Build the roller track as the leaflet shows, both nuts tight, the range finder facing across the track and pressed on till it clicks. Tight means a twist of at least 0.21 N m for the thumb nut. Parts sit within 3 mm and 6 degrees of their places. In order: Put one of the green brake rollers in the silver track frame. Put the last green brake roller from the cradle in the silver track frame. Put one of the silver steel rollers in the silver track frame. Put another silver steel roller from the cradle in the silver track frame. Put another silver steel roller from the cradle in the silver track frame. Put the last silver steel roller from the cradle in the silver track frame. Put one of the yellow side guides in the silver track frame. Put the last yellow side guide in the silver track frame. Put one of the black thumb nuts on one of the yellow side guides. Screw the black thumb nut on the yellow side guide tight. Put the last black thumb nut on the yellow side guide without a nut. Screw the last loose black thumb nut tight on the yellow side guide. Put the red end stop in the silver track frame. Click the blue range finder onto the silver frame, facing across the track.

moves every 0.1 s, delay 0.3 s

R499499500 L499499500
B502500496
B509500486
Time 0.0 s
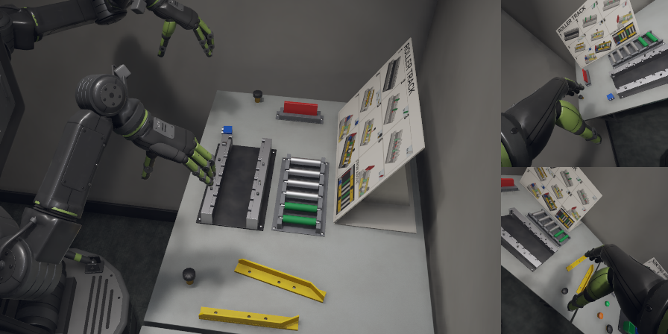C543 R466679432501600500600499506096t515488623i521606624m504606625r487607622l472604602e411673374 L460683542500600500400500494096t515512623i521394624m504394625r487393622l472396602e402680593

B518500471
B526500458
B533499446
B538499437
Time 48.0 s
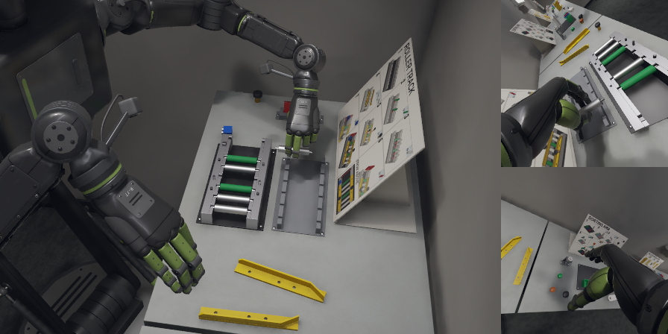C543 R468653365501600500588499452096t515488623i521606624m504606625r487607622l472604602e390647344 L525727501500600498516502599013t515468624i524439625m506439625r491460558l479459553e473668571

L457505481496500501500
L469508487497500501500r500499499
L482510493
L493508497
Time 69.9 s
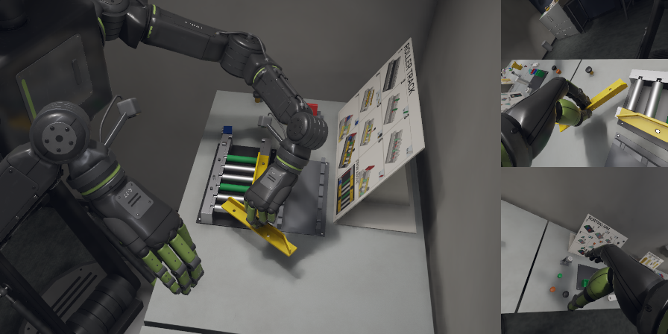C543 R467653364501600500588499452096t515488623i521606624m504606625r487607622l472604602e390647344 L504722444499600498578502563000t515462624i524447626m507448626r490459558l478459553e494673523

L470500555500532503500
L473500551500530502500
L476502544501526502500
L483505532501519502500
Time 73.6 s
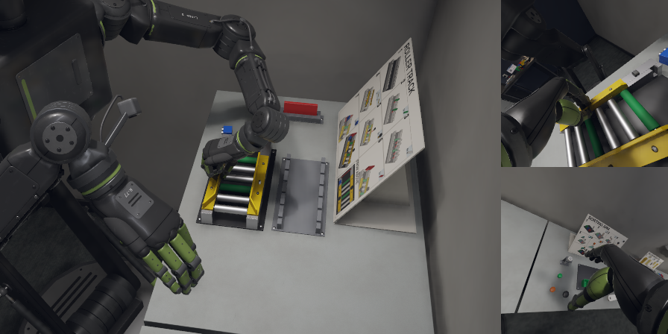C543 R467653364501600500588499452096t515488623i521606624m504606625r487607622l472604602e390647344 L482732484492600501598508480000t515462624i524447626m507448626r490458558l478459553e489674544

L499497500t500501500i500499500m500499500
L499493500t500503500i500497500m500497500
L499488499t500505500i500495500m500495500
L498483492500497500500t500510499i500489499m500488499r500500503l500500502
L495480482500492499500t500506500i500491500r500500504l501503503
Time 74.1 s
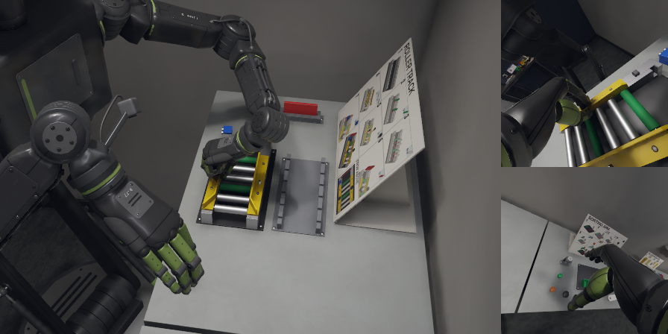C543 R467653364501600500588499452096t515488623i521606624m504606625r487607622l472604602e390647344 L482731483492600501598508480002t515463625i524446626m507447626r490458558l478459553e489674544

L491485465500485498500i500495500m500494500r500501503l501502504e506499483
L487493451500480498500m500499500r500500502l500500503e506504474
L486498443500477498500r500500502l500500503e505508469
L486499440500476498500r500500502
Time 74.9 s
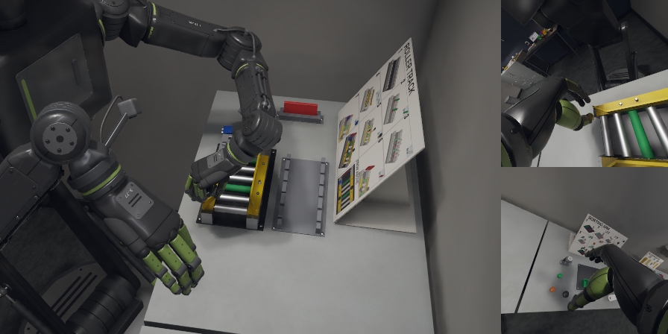C543 R467653364501600500588499452096t515488623i521606624m504606625r487607622l472604602e390647344 L476723456496600500598504518021t515471625i524436625m506435625r490459563l479461558e492676530

L488504450500479498500r500501501
L490508460500483498500e495503473
L493510475499490498500
L497509489499495499500
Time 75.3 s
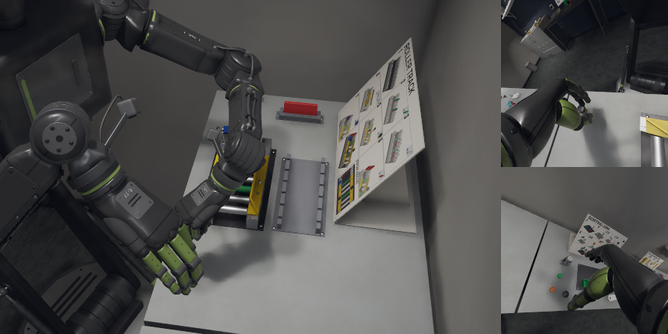C543 R467653364501600500588499452096t515488623i521606624m504606625r487607622l472604602e390647344 L470724430498600500586501551021t515471625i524436625m506435625r490459565l478461559e492680514

L499507498
L500503501
L500501501
hold
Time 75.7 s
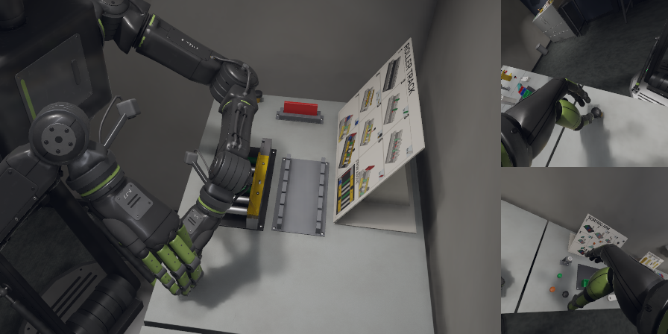C543 R467653364501600500588499452096t515488623i521606624m504606625r487607622l472604602e390647344 L467727417500600501576499565021t515471625i524436625m506435625r490460566l478461559e490681505

hold
hold
hold
hold
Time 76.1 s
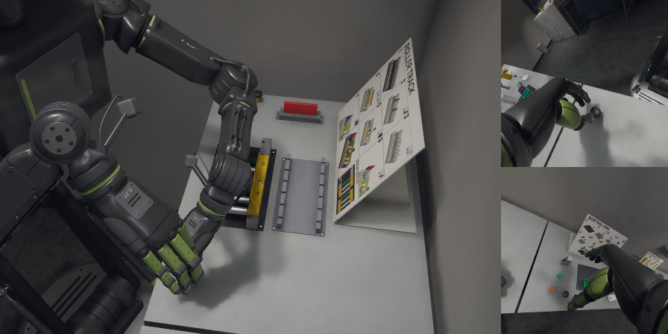C543 R467653364501600500588499452096t515488623i521606624m504606625r487607622l472604602e390647344 L468729417500600500576500566021t515471625i524436625m506435625r490460566l478461559e489682505

hold
L500499502
hold
hold
L499499502
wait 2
L499505501500499500500t500511500i500488500m500489500
L499511501
L499516501m500491500
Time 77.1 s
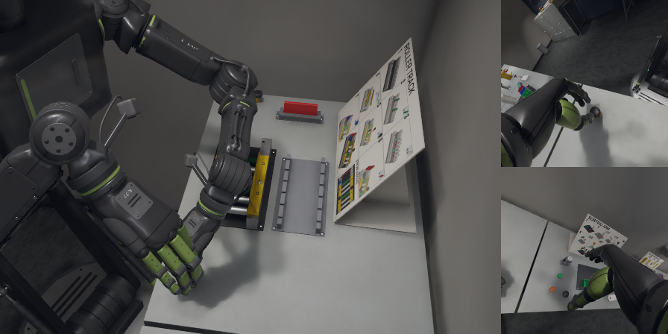C543 R467653364501600500588499452096t515488623i521606624m504606625r487607622l472604602e390647344 L467729417500600500576500566021t515471625i524436625m506435625r490460566l478461559e489682506

L500518501499500500500
L500515502
L500509502
L500504501
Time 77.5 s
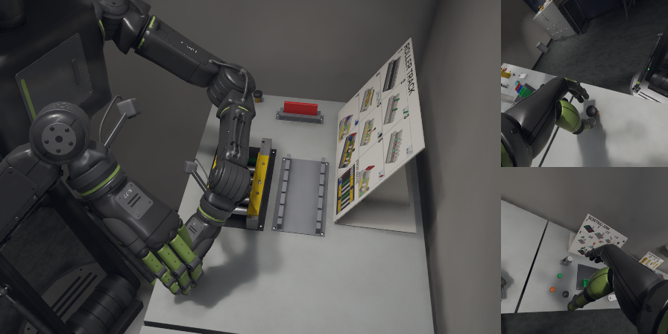C543 R467653364501600500588499452096t515488623i521606624m504606625r487607622l472604602e390647344 L467734417500600500575500566043t515482625i524424626m507425625r490460566l478461559e488684506

L499502501
hold
hold
hold
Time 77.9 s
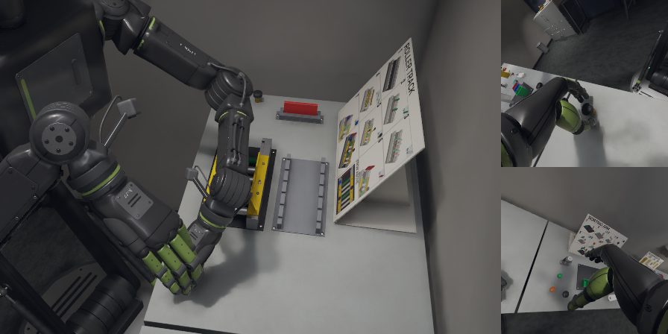C543 R467653364501600500588499452096t515488623i521606624m504606625r487607622l472604602e390647344 L467738417500600500575500566043t515482625i524424625m507424625r490460566l478461559e487686506

Lt500493500i500505500m500505500
hold
Lt500494500i500505500m500505500
Lt500495500i500506500m500505500
Lt500495500i500505500m500505500
Lt500495500i500506500m500505500
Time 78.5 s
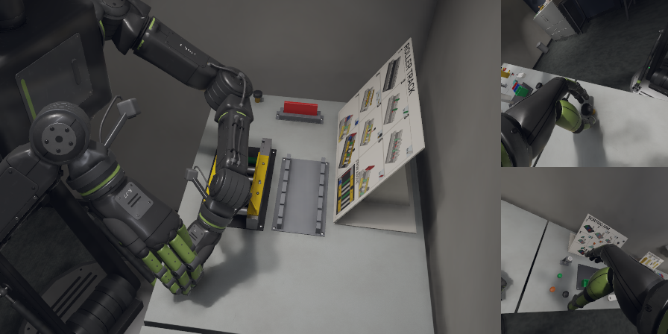C543 R467653364501600500588499452096t515488623i521606624m504606625r487607622l472604602e390647344 L467739417500600500575500566035t515477625i524427626m507428625r490460566l478461559e487686506

Lt500495500i500506500m500505500
Lt500500499i500506500m500501500
L500496501t500497499i500501499m500501499
L500491501t500492498i499502499m500503499r500500499l501500499
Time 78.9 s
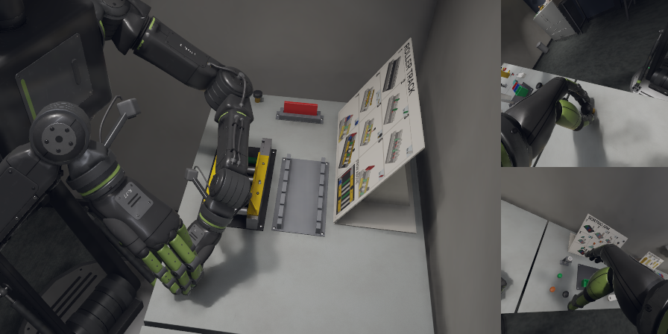C543 R467653364501600500588499452096t515488623i521606624m504606625r487607622l472604602e390647344 L467739417500600500575500566024t515472625i524434626m506433626r490460566l478461559e487686506

L500481503500499500500t501491498r500500497l501500497
L500471507500497500500t500493498
L503466518500492500500t500495499r500500497
L505466534500485500500m500504498r500500497l500499498
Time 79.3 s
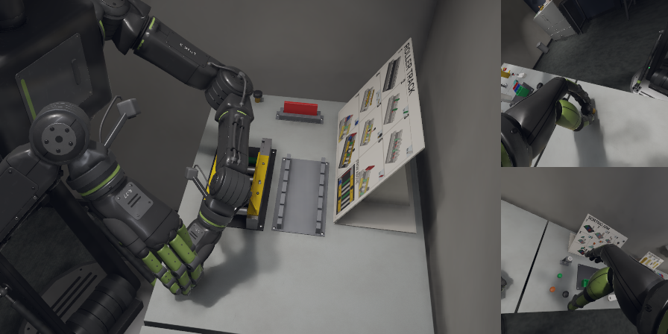C543 R467653364501600500588499452096t515488623i521606624m504606625r487607622l472604602e390647344 L467737417500600500575500566022t515472625i524436625m507434625r490460565l479461559e487685506

L508474549500479500500t500494499e507487560
L510486560500474500500i500503499r499499498l500499498e499487572
L510495565501471501500t501492498i500504499
L510498565501471501500r500499498l500500498
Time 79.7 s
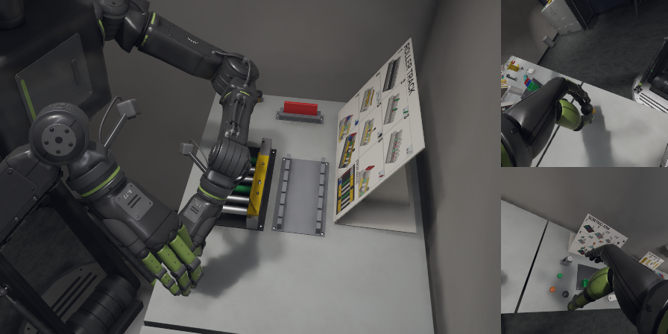C543 R467653364501600500588499452096t515488623i521606624m504606625r487607622l472604602e390647344 L469724425500600500566500575022t515471624i524436626m507434626r491460562l479460556e491681516

L510499564500471500500i499503499r500499498l500500498
L510500564500471500500m499504499
L509500560501473500500
L508501552501476500500
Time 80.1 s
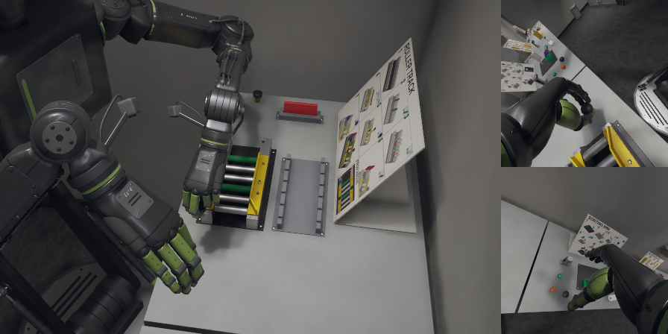C543 R467653365501600500588499452096t515488623i521606624m504606625r487607622l472604602e390647344 L473720452500600500530500595021t515471624i524436625m507434625r490459560l478459554e486674550

L506503539501482500500
L504506523501490500500
L502507510500496500500
L500504504500498500500
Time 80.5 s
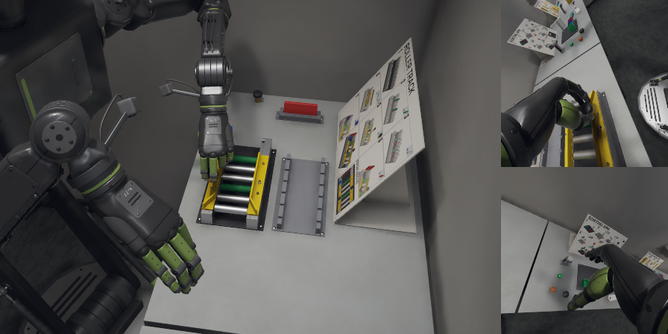C543 R467653365501600500588499452096t515488623i521606624m504606625r487607622l472604602e390647344 L477720478501600499489501599021t516471624i524436625m506434625r490458558l478459552e471659576

L499501501
L498500500501500500500
hold
hold
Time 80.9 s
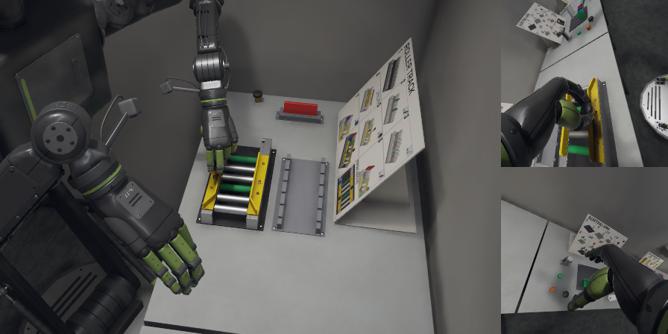C543 R468653364501600500588499452096t515488623i521606624m504606625r487607622l472604602e390647344 L479723484500600499479501598021t516471624i524436625m506434625r490458558l478459552e467654581

hold
hold
Lt499493498r500499499
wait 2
L499499499
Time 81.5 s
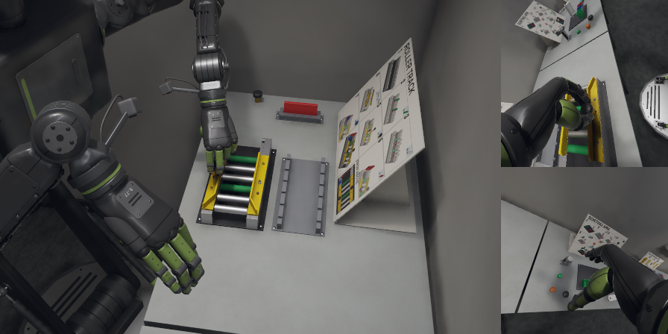C543 R468653364501600500588499452096t515488623i521606624m504606625r487607622l472604602e390647344 L478723484500600500479500598021t516471624i524436625m506434625r490458558l478459552e467654581

hold
L499499500
hold
hold
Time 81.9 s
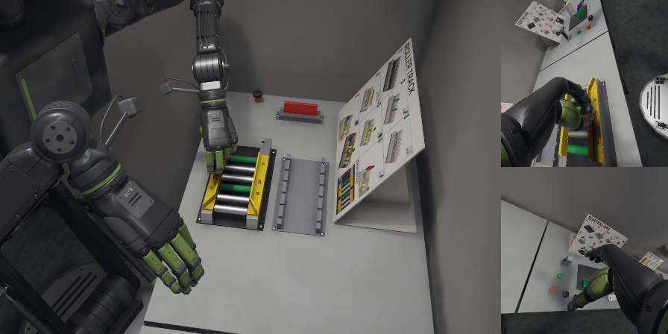C543 R467653364501600500588499452096t515488623i521606624m504606625r487607622l472604602e390647344 L478723484500600500479500598021t515471624i524436625m506434625r490457557l478459552e467654580

hold
Le503494500
hold
Le503495499
Le504494498
hold
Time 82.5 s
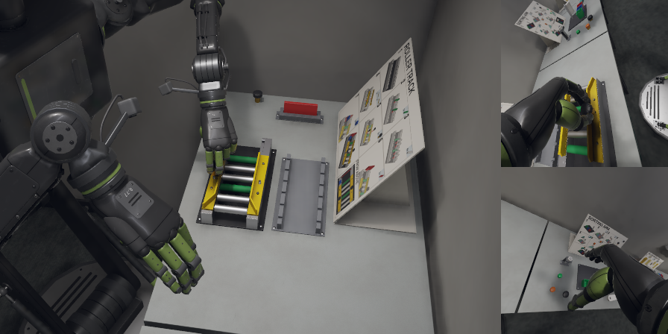C543 R467653364501600500588499452096t515488623i521606624m504606625r487607622l472604602e390647344 L478723484500600500479500598021t515471624i524436625m506434625r490457557l478459552e468653580

Le503496498
hold
Le504494498
hold
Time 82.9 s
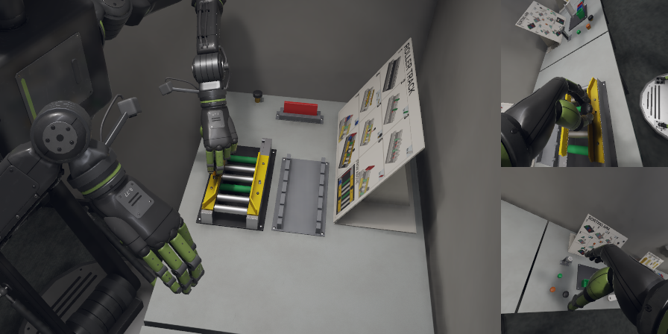C543 R468653364501600500588499452096t515488623i521606624m504606625r487607622l472604602e390647344 L478723484500600500479500598021t515471624i524436625m506434625r490457557l478459552e469651580

Le504494498
hold
hold
hold
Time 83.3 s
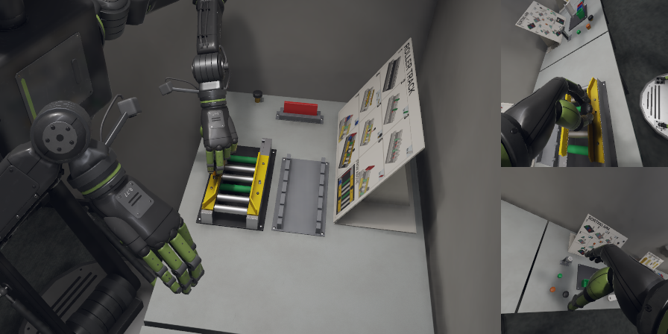C543 R468653364501600500588499452096t515488623i521606624m504606625r487607622l472604602e390647344 L478723484500600500479500598021t515471624i524436625m506434625r490457557l478459552e470649579

hold
L499501501
L499503501500500501500
L499504501
L499504501
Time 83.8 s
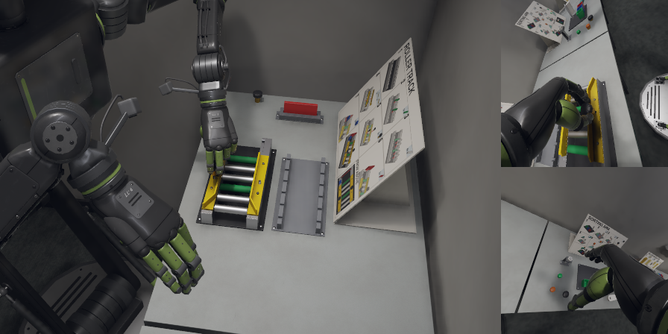C543 R467653364501600500588499452096t515488623i521606624m504606625r487607622l472604602e390647344 L478723484500600500479500598021t515471624i524436625m506434625r490457557l478459552e471648579

L499503500
L499501500
L499501500
L499501500
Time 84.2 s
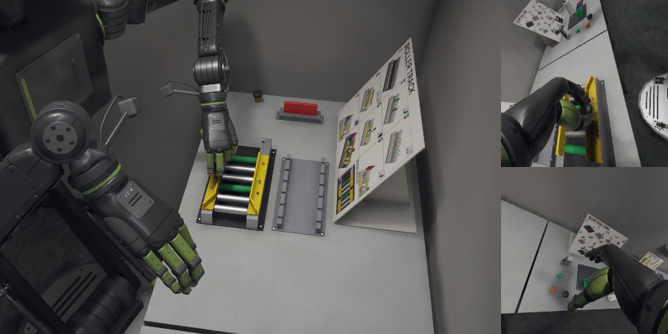C543 R468653364501600500588499452096t515488623i521606624m504606625r487607622l472604602e390647344 L478725484499600500479500598021t515471624i524436625m506434625r490457557l478459552e471648578

hold
hold
hold
L499500501500512500500t501489498i499506499m500506498
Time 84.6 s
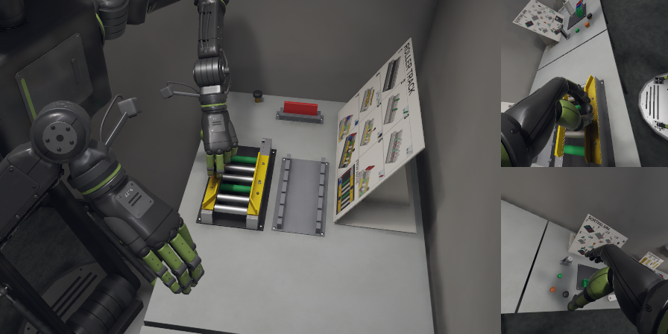C543 R467653364501600500588499452096t515488623i521606624m504606625r487607622l472604602e390647344 L478726484499600500479499598021t515471624i524436625m506434625r490457557l478459552e471649578

L499500501499525499500t502486496i499507498m500508497l500499499
L499500501499530500500i499508498r500500499e510495492
L499500501500530500500t501486496
L499500501500531500500r500499499
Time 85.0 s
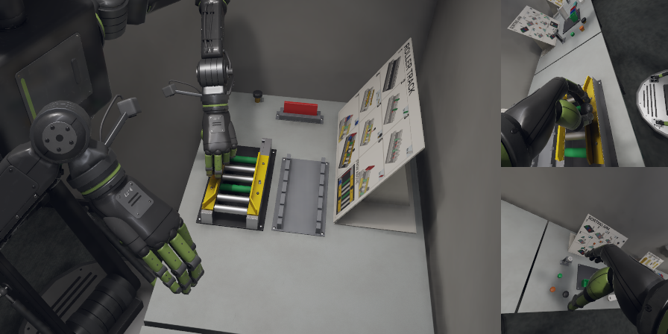C543 R467653364501600500588499452096t515488623i521606624m504606625r487607622l472604602e390647344 L478726484500600500492500600021t515471624i524436625m506434625r490457557l478459552e472649578

L499500500499536500500t500487496
L499500500499542500500
L499500501499547500500
L499500500500549500500e527504464
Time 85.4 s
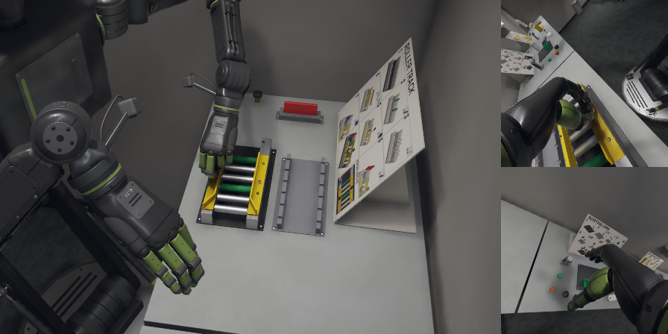C543 R468653364501600500588499452096t515488623i521606624m504606625r487607622l472604602e390647344 L478727484500600500537500593020t516470624i524436625m506435625r490457556l478458551e476647574

L499500500500549500500
L499500500500550500500e524501459
L499500500500550499500
L499500500500549499500e518500457
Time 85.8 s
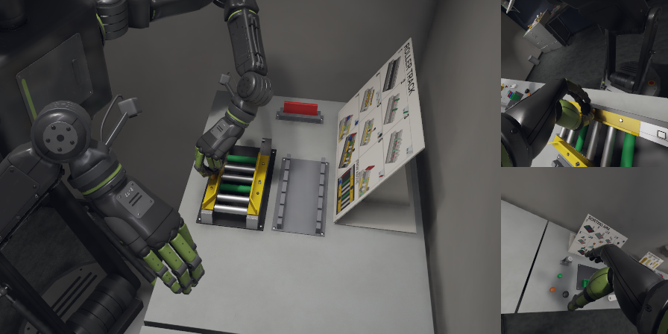C543 R468653364501600500588499452096t515488623i521606624m504606625r487607622l472604602e390647344 L479727484500600499588501547020t516471624i524437625m506436625r490457556l478458551e486649562

L499500500500550500500t499486497i499506498
L499500500500550499500e512499459
L499501500500549499500
L499501500500549499500e507496466
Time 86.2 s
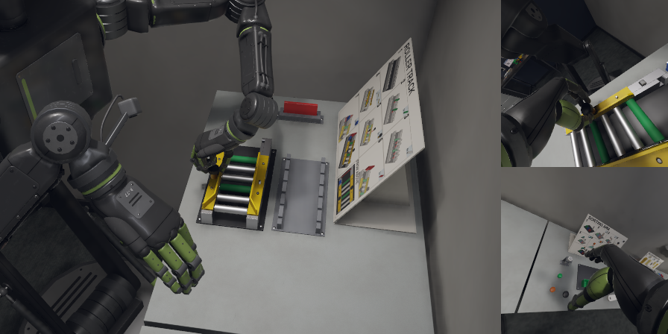C543 R468653364501600500588499452096t515488623i521606624m504606625r487607622l472604602e390647344 L479727484500600499597500475020t516471624i524437625m506436625r490457556l478458551e495650545

L499501500500546499500
L499501500500540500500
L499501500500527500500t498485496m501506498
L499501501500512499500
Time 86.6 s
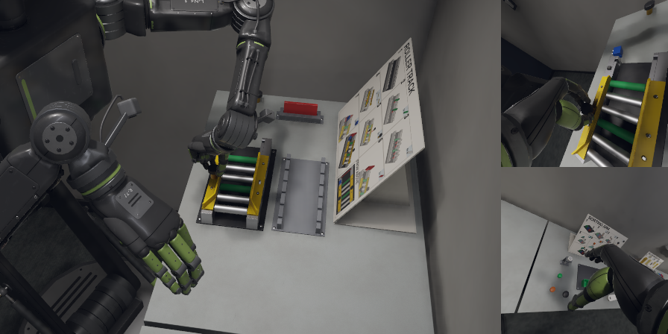C543 R467653364501600500588499452096t515488623i521606624m504606625r487607622l472604602e390647344 L479727484500600499555500416020t516471625i524437625m506436625r490457556l478458551e500649529

hold
hold
Lt499489497i499505499m500505498
L499501501499496500500t500496499i500502499m500502499
